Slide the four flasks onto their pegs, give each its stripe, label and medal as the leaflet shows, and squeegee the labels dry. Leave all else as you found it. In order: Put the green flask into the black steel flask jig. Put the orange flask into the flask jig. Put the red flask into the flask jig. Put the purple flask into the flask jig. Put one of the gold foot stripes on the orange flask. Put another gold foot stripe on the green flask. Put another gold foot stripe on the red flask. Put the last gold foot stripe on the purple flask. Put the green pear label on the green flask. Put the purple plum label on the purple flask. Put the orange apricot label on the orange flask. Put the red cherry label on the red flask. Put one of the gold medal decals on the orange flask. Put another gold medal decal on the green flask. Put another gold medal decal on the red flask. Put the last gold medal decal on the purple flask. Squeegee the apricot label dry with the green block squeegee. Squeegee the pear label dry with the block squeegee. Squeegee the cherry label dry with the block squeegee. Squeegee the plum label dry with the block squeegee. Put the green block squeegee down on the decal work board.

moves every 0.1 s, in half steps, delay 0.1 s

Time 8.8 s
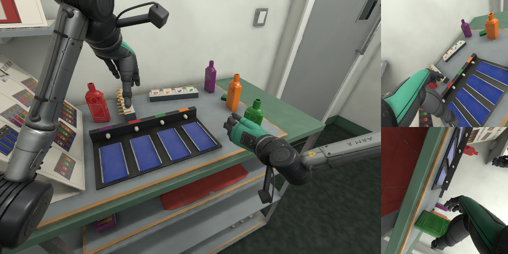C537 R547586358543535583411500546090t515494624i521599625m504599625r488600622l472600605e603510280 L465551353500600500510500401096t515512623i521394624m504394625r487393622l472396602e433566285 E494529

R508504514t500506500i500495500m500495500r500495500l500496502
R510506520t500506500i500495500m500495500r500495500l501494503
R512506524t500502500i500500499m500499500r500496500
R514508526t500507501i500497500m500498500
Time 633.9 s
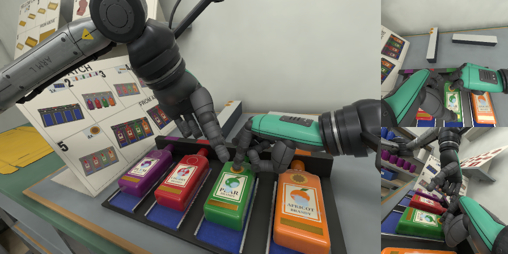C524 R515555317446582522442445560000t521544580i517550625m506544575r490540567l478539560e608527227 L507541314534587465491466406062t515506624i515400625m506456574r490460566l479461560e408519298 E529507

hold
Ri501495498
Le498486492
Ri501492497 Le495474484
Ri501493498 Le495472482
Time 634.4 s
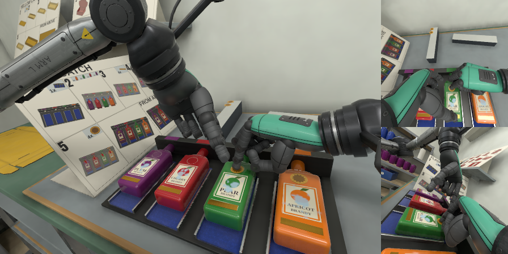C525 R515554317446581522442445560000t521544581i517549625m506544575r490540567l478539560e608527227 L507541314534587465491466406062t515506624i515400625m506456574r490460566l479461560e408518298 E529507

Ri501492497 Le497472482
Ri501494498 Le497472482
hold
hold
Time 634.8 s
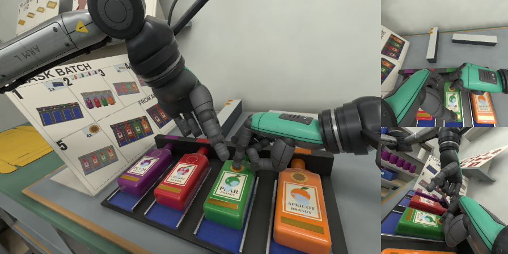C525 R515554316446581522442445560000t521544580i517549625m506544575r490540567l478539560e608527227 L507540314534587465491466406062t515506624i515400625m506456574r490460566l479461560e406511293 E529507

Ri501494498 L500500502
hold
Ri501494498
Lt500499500i500501500
R500508500 L500494506500496498500t500494500i500507500
R500498500i501493498 L499482512498492496500t500488500i500512500
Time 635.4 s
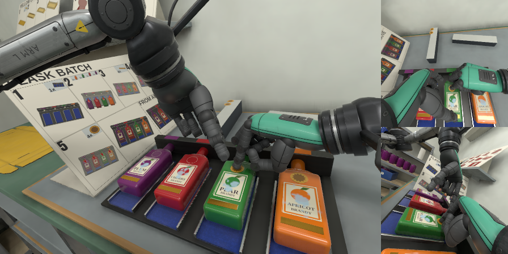C525 R515554317446581522442445560000t521544580i517548625m506544575r490540567l478539560e608527227 L507540314534587465491466406062t515505624i515401625m506456574r490460566l479461560e406511293 E529507

R504490496 L497478522494488494500t500488500i500512500e504510508
R512482491 L497480532492484492500t500489500i500512500e503520512
R523478485i500501500 L494490544493478488500t500489500i500512500e499528514
R531476481i499504502 L492500554491476486500t500489500i500512500e495530514
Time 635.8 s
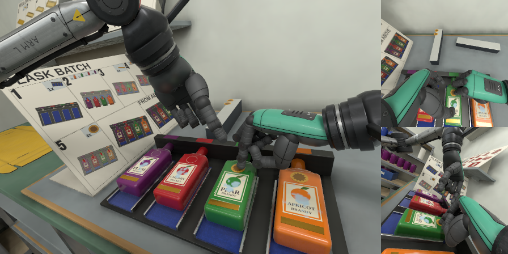C525 R516551315447582521441446560000t521544580i518542622m506544575r490540567l478539560e608525225 L507535318541584465498463407042t515492624i515415625m506456574r490460566l479461560e407512294 E529507

R533476480 L489504558491474486500t500490500i500512500e494524508
R533482478 L489510558491474486500t500491500i500512500e494518502
R537486478i500502501 L489512560489474485500t500491500i500505500
R539482478 L491506560491474484500t500491500i500506500
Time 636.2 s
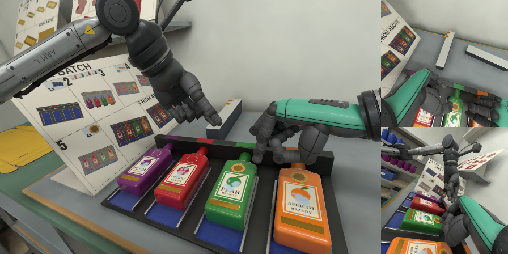C525 R523547310447582521441446561000t521544580i517547624m506544575r490540567l478539560e611525219 L506536331556576468511455411022t515480625i515430626m506456574r490460566l479461560e406518296 E529507

R537482478 L491506556491474484500t500497499i500506499m500500499r500499500l500500499
R535482476 L492506554491474486500t501489497i502517496m500500497r500499498l500500498
R533482478 L493508556491472486500t500499500i500501500m500501500r500499500l501500500
R533484481 L493508556491472486500t501493499i501505499m500500499r500500499l500500499
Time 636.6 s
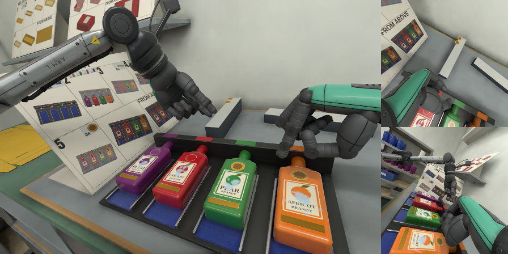C525 R531543305447582521441446560000t521544580i517548625m506544575r490540567l478539560e614526210 L505537343570567474522446419009t515472624i516439624m506456573r490460565l479461559e406520297 E529507

R531486483 L491508556491474486500t500503501i499492502m500500502r500500501l500500501
R527488483 L491506554491474484500
R523490485 L493506554491474484500t499503501e506500504
R519492487 L493508554491474486500
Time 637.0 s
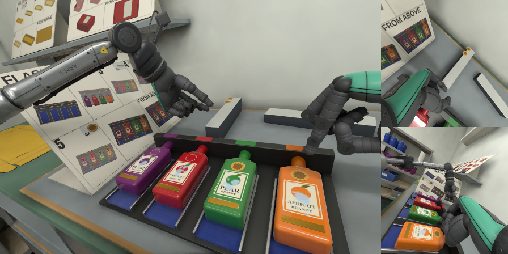C525 R537539301447582521441446560000t521544580i517548625m506544575r490540567l478539560e616527204 L504538356581557485531437429008t516470624i516438625m506456574r490460565l478461559e407521298 E529507

R512494491 L493508554491474486500
L493510554489472485500
R502500500 L493508556489472485500
L495508556491474486500
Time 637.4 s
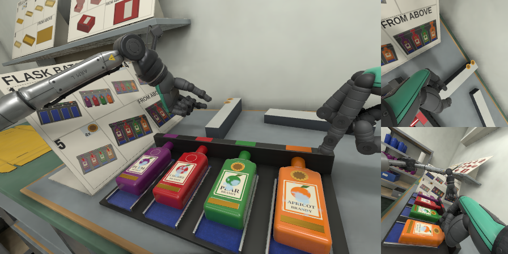C525 R540538299447582521441446560000t521544580i517548625m506544575r490540567l478539560e617527202 L504540368588547497536428441010t515471624i515436625m506456575r490460566l478461560e409522300 E529507

R500500500 L501512556493474486500
L511518557493476486500
L517522555493480488500
L524524553494482490500
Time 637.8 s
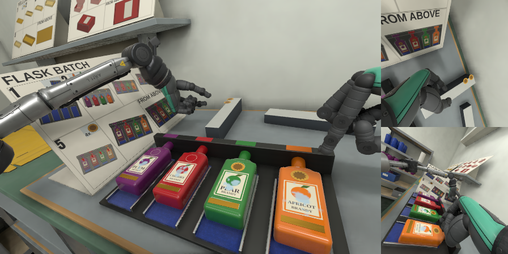C525 R540538299447582521441446560000t521544580i517548625m506544575r490540567l478539560e617527202 L505542381592537511538420454010t515471624i515436625m506456575r490460566l478461560e414523303 E529507

L524524551494484492500e543498520
L522524545496486494500
L520520539496488494500
L518518533496490494500
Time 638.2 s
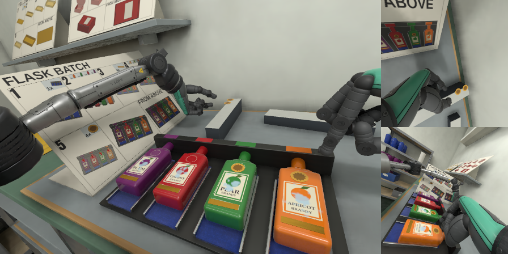C525 R540539299447582521441446560000t521544580i517548625m506544575r490540567l478539560e617527202 L511548393593532520538415462010t515471624i515436625m506456575r490460566l478461560e424524307 E529507

L515512529498492496500
L513510523498494498500
L507506512500496498500
L502502504500498498500
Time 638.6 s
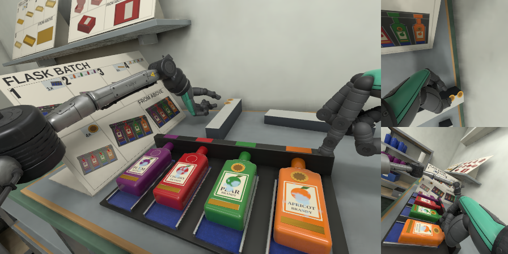C525 R540539299447582521441446561000t521544580i517548625m506544575r490540567l478539560e617527202 L514551399592530524537413467010t515471624i515436625m506456575r490460566l478461560e431525310 E529507

L500500500
hold
hold
hold
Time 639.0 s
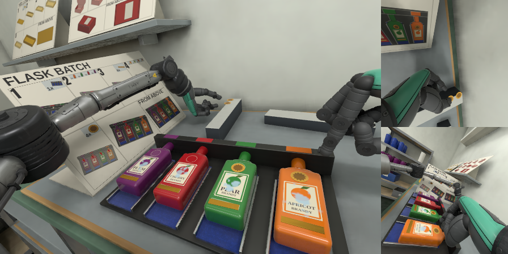C525 R540539299447582521441446560000t521544580i517548625m506544575r490540567l478539560e617527202 L515551400592529525536413467010t515471624i515436625m506456575r490460566l478461560e432526310 E529507

L500500500
L502502500
L506504500
L510504498
L510504498
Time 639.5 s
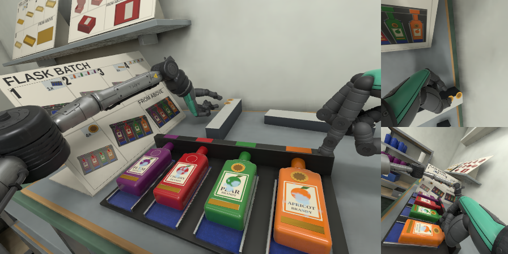C525 R540539299447582521441446560000t521544580i517548625m506544575r490540567l478539560e617527202 L516552400592529525536413467010t515471624i515436625m506456575r490460566l478461560e432526310 E529507

L508504498
L508502498502500500500
L510502498
L510502500
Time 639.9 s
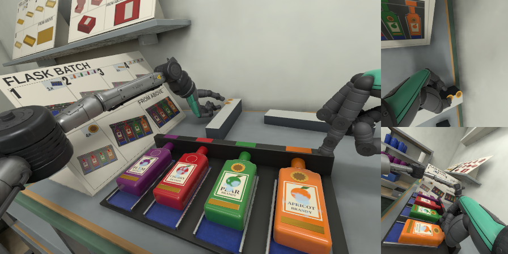C525 R540539299447582521441446560000t521544580i517548625m506544575r490540567l478539560e617527202 L518553400592529525536413467010t515471624i515436625m506456575r490460566l478461560e433526310 E529507

L510502500
L512500499
L510500498
L508500498
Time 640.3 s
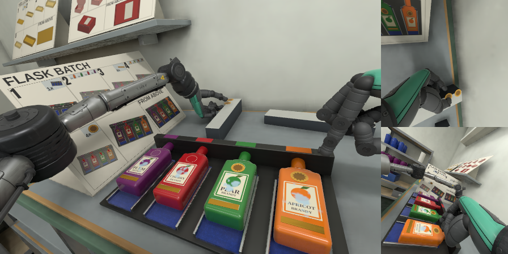C525 R540539299447582521441446560000t521544580i517548625m506544575r490540567l478539560e617527202 L520554400592529525536413466010t515471624i515436625m506456575r490460566l478461560e435526311 E529507

hold
hold
hold
L502498500500502500500t500495500i500505500
L504498498
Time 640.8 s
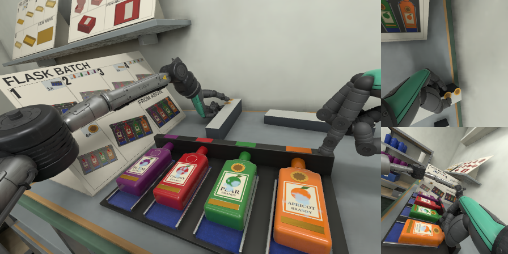C525 R540539299447582521441446560000t521544580i517548625m506544575r490540567l478539560e617527202 L521554400592529525536413466010t515471624i515436625m506456575r490460566l478461560e436526311 E529507

Lt500495500i500505500
Lt500495500i501505500
Lt500496500i501505500
Lt500496500i501506500
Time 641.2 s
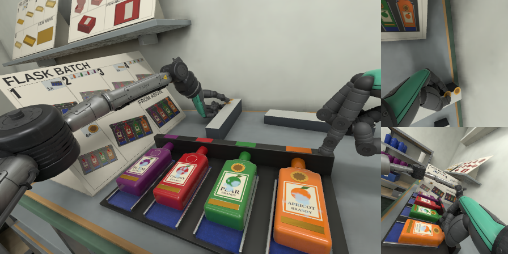C525 R540539299447582521441446560000t521544580i517548625m506544575r490540567l478539560e617527202 L522554400592529525536413466001t515465624i516441626m506456575r490460566l478461560e436526311 E529507

Lt500495500i500506500
Li500506499
Lt500495500
Lt500496499i501507498m500500499l501500499
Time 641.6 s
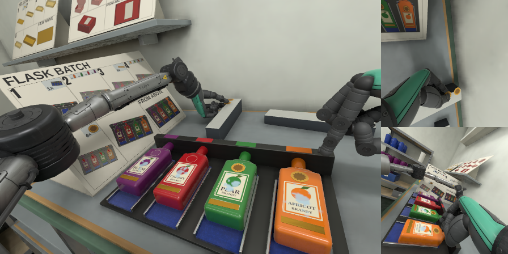C525 R540539299447582521441446560000t521544580i517548625m506544575r490540567l478539560e617527202 L522554400592529525536413466000t515461625i516445626m506456575r490460566l478461560e436526311 E529507

Lt500495497i501508497m500500497r500500497l501500497
L502500500t500494497i501509497
Lt500493498i501510497m500500497r500500497
Li501508498m500500497r500500497l500500498
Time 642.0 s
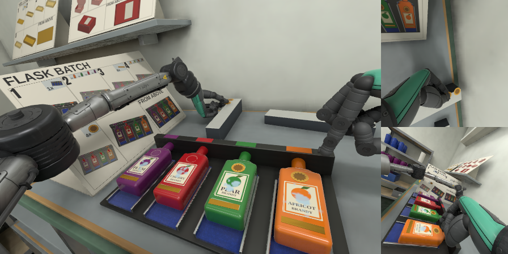C525 R540539299447582521441446560000t521544580i517548625m506544575r490540567l478539560e617527202 L521554400592529525536413466000t515460624i516447626m506456572r490460563l479461557e436526311 E529507

hold
Lm500500497r500499497l500499498
L502500498
L502498498
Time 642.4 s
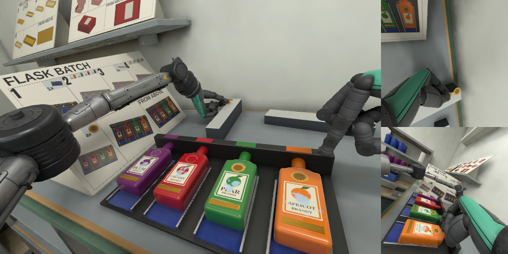C525 R540539299447582521441446560000t521544580i517548625m506544575r490540567l478539560e617527202 L522553400593529525536413466000t515461625i517448626m506456569r490460561l479461555e436526311 E529507

L500494498i501506498m500500498l500499499
L500490498
L500488498
L500488500t501494498i501503499
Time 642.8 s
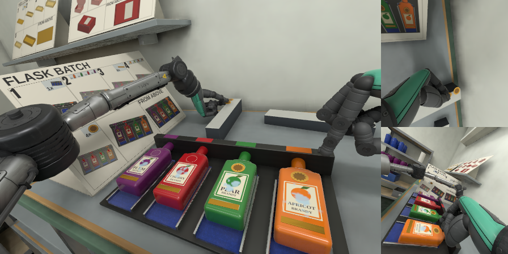C525 R540539299447582521441446560000t521544580i517548625m506544575r490540567l478539560e617527202 L521553400592529525536413466000t515461625i517449625m506456566r490459559l478459554e436526311 E529507

L500486500m500500501l500501501
L500488500r500500501
L498490500m500500502
hold
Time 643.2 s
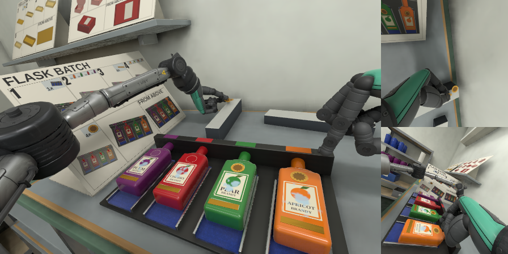C525 R540539299447582521441446560000t521544580i517548625m506544575r490540567l478539560e617527202 L521550400592529525536413466000t515461625i517450625m506456567r490459559l478460554e437525311 E529507

hold
hold
L500486490502504502500
L499472476504508504500
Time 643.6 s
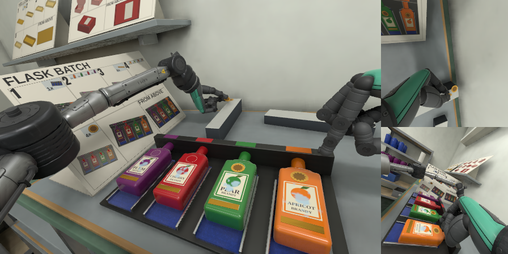C525 R540539299447582521441446560000t521544580i517548625m506544575r490540567l478539560e617527202 L521550400592529525536413466000t515461625i517450625m506456568r490459560l478460555e437525311 E529507

L494468460504512506500
L486472447504514508500
L483472437506514508500
L483470431508516508500
